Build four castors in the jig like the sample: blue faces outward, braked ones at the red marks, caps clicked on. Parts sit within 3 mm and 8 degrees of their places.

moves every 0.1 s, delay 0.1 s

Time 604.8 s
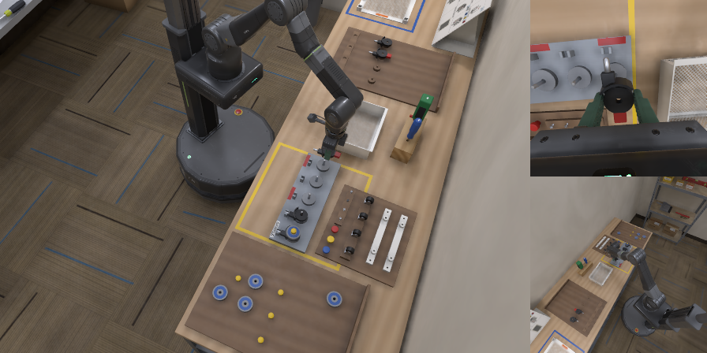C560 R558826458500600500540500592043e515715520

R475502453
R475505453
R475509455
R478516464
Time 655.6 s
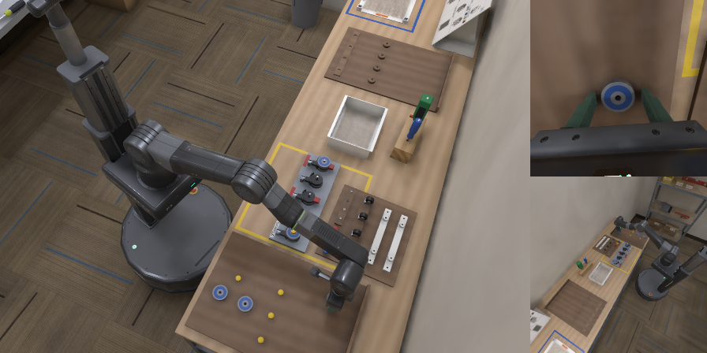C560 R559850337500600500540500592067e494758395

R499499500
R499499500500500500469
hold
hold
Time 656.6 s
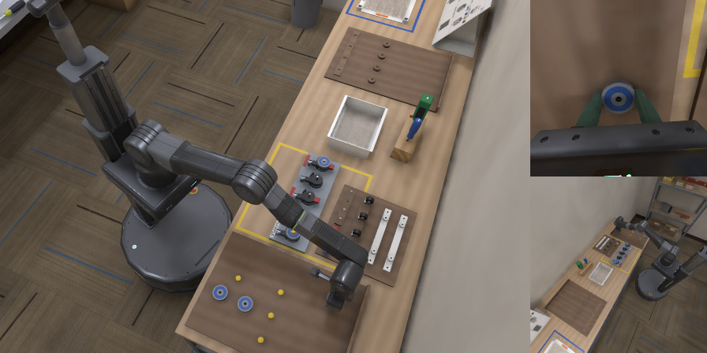C560 R559850337500600500540500592048e494758395

R498482501
R497470505
R497462513
R497464528
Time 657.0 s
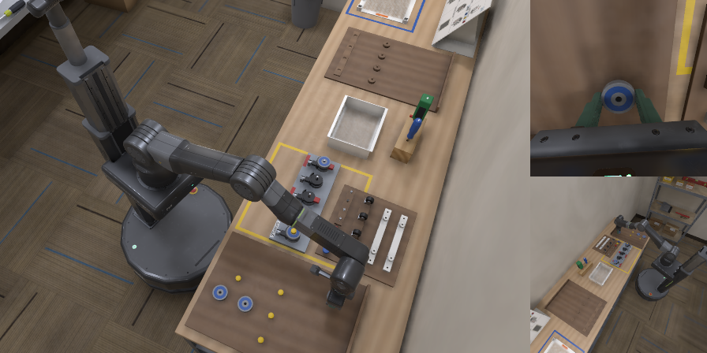C560 R558841338500600500540500592048e492749397

R497472542
R497482552
R496491556
R496497556
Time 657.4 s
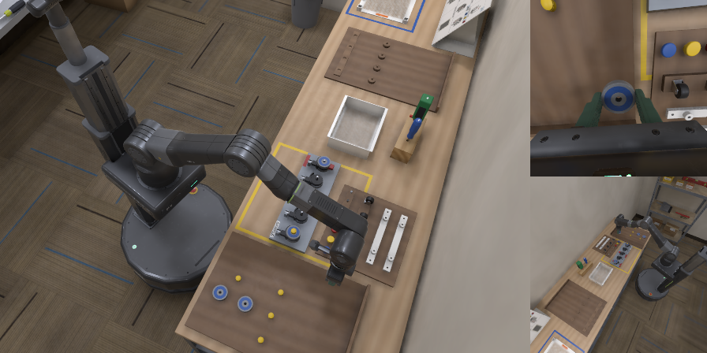C560 R557831357500600500540500592048e489731410

R496498555
R496498555
R495498556
R495499557
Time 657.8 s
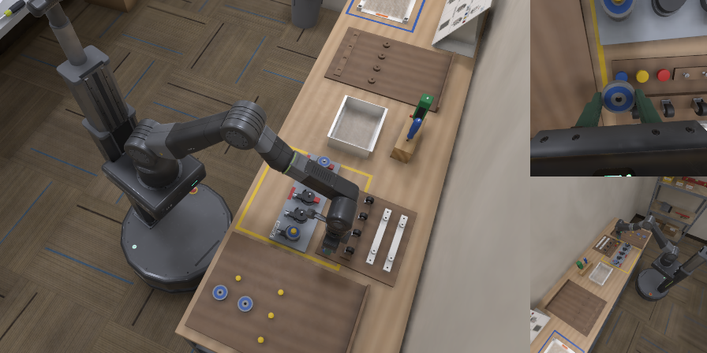C560 R555830382500600500540500592048e486721424

R495499557
R495498557
R495497556
R495497555
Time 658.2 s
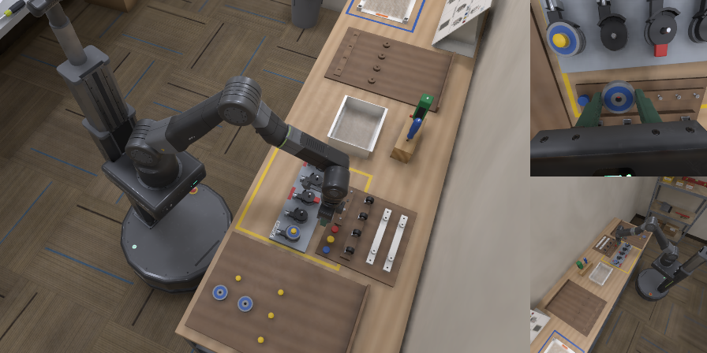C560 R553830407500600500540500592048e484715437

R496497553
R496499552
R495501551
R494505546
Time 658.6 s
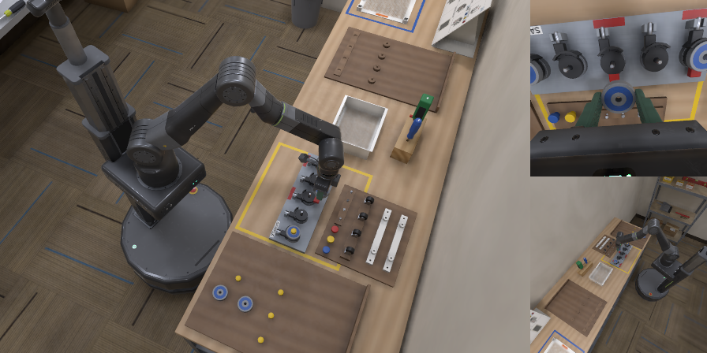C560 R552830431500600500540500592048e482712449

R495509538
R497511522
R498510508
R499505501
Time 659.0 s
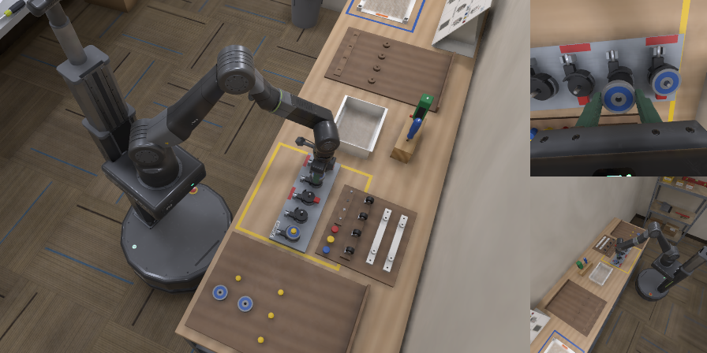C560 R550834444500600500540500592048e483713455

hold
R499499499
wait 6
R498500500
R498500501
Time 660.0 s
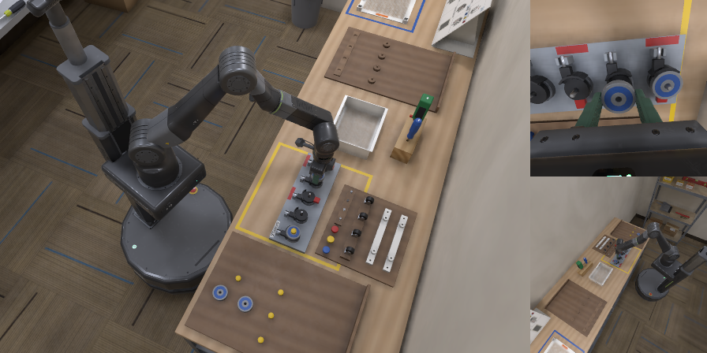C560 R550835444500600500540500592048e483713455

R498501502
R499502501
R499503500
R499504500
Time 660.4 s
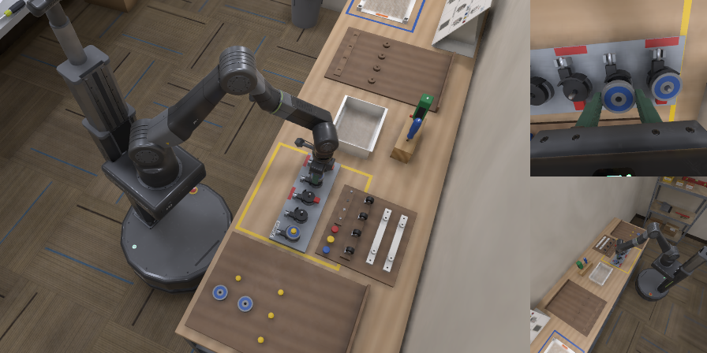C560 R550836445500600500540500592048e483714455

R498504501
R499502501
R499500500
hold
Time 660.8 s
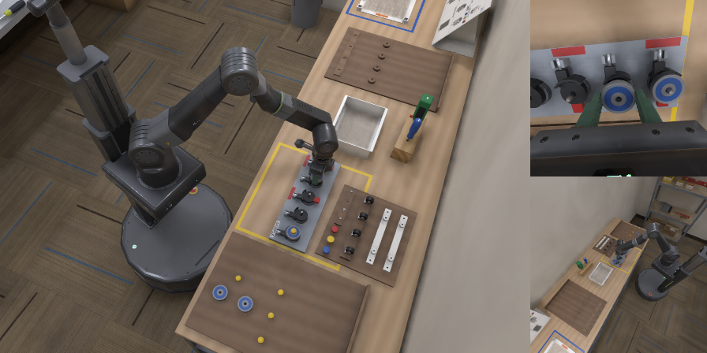C560 R550838445500600500540500592048e484714455

hold
R499504500
R499508500
R499509500
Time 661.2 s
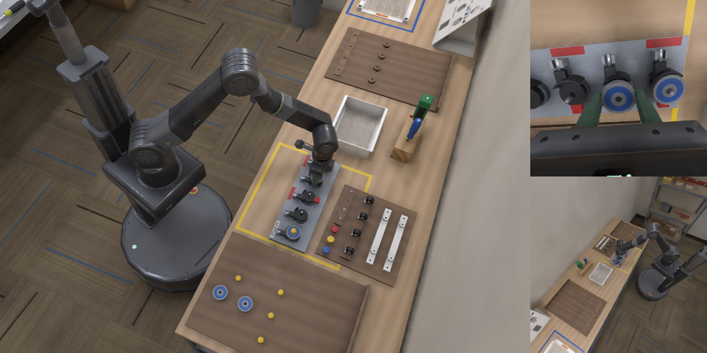C560 R550840445500600500540500592048e485716456

R498507500
R498504500
R498502500500500500514
R499500499500500500513
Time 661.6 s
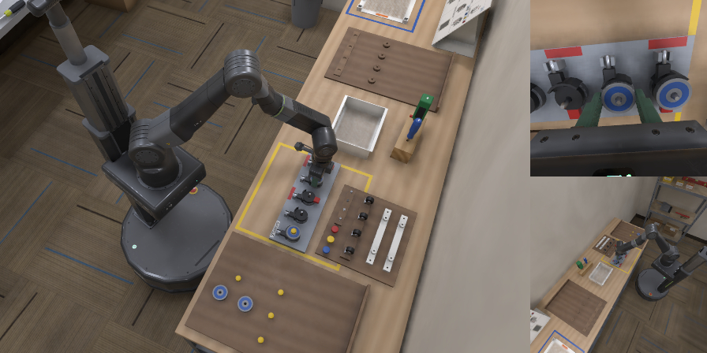C560 R550842445500600500540500592048e486717456

hold
hold
hold
hold
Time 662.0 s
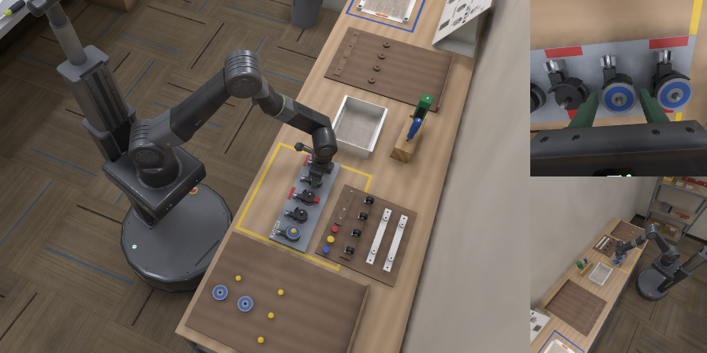C560 R550842445500600500540500592061e486717456

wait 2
R499492500
R499483499
R495473493
R491468484500500500506
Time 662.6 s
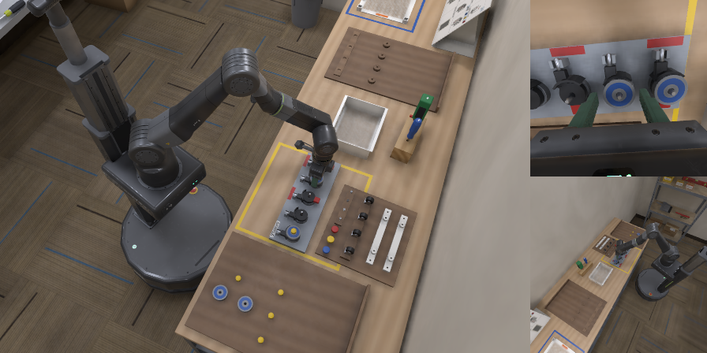C560 R550836443500600500540500592061e483713455

R483473471
R476482460
R472491454
R471496452
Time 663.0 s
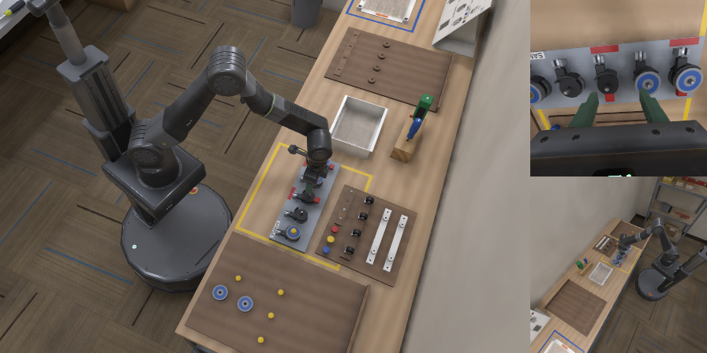C560 R541827427500600500540500592067e475706446

R470498452
R469499452
R470500451
R470501450
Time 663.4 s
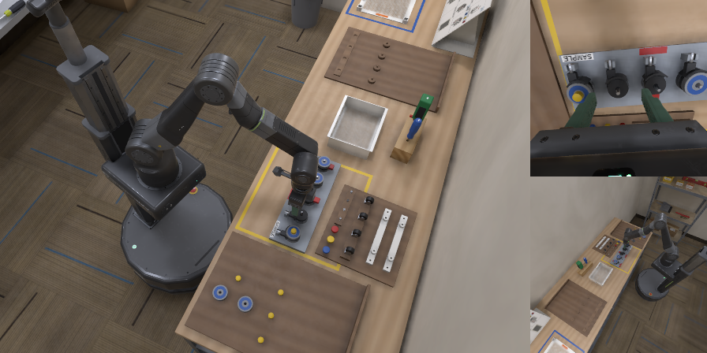C560 R528827406500600500540500592067e470703435

R471501450
R471499450
R471497451
R470497453
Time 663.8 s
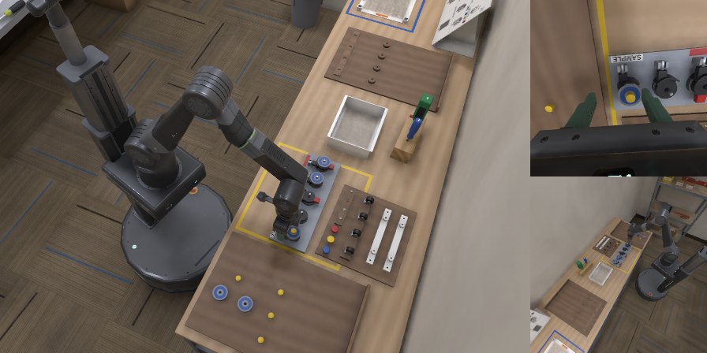C560 R516827384500600501540500592067e465702423

R471498454
R473500454
R473502454
R472503454
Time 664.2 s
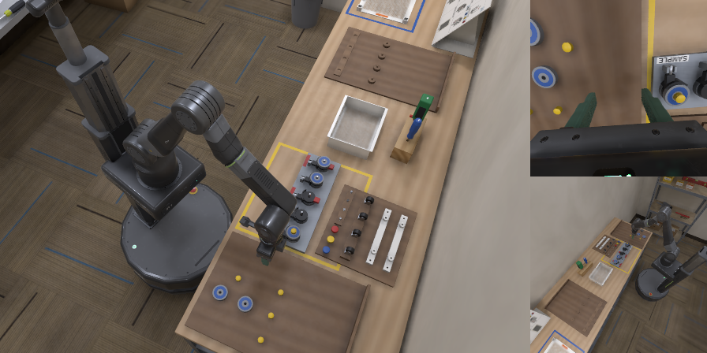C560 R504828363500600500540500592067e460703412

R473502454
R475502454
R475509455
R475520458
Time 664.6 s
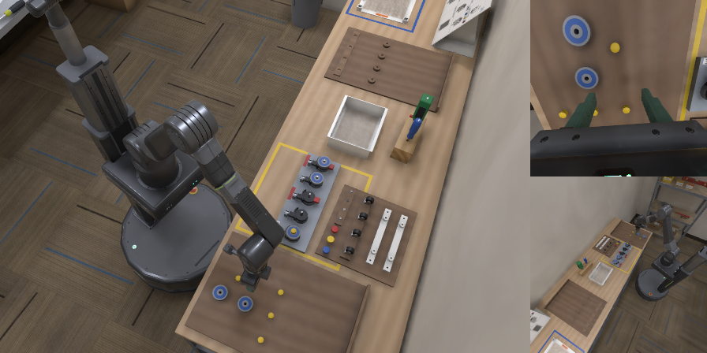C560 R493830342500600500540500592067e457708399

R481530468
R488534479
R495527491
R498516499
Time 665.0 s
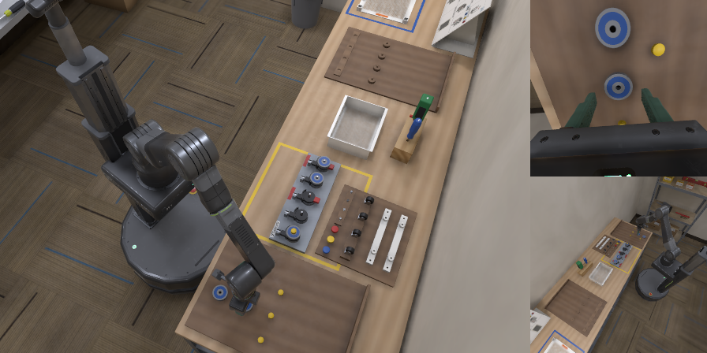C560 R487843332500600501540500592067e459717388

R500506502
hold
R500500501
hold
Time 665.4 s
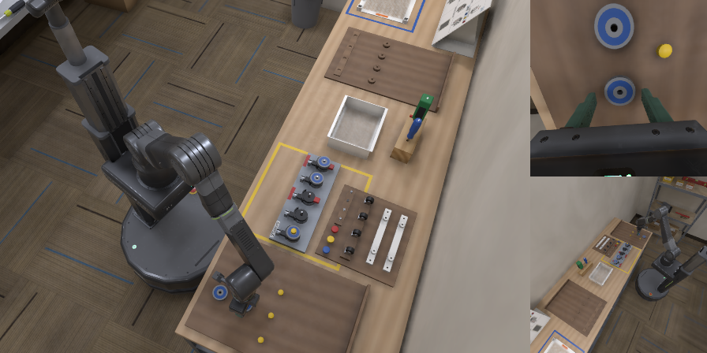C560 R487845332500600500540500592067e459718388

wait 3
R500499502
hold
R500499501
hold
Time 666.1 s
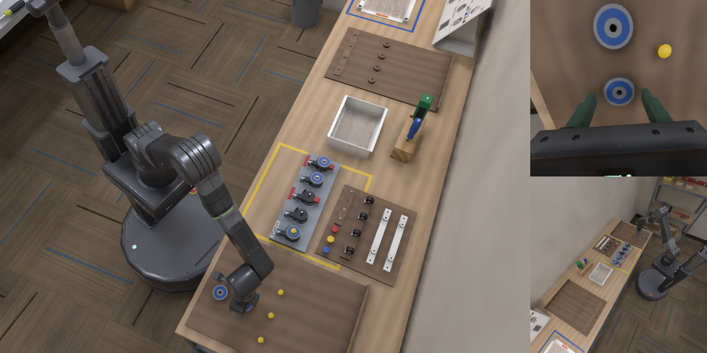C560 R487845332500600500540500592067e459717388

hold
R499505501
R498510502
R498511502
R498509501
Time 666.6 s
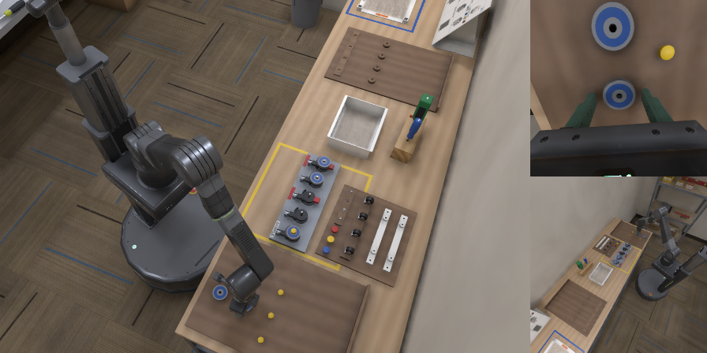C560 R487849332500600500540500592067e460719387

hold
R499501501
R500499501500500500468
hold
hold
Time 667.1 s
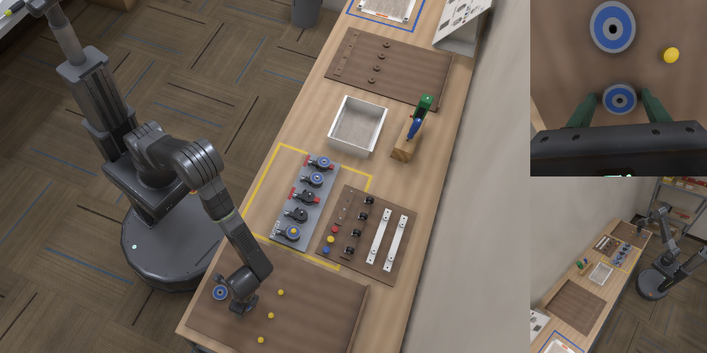C560 R486850332500600500540500592067e461720386

hold
R499499501
hold
hold
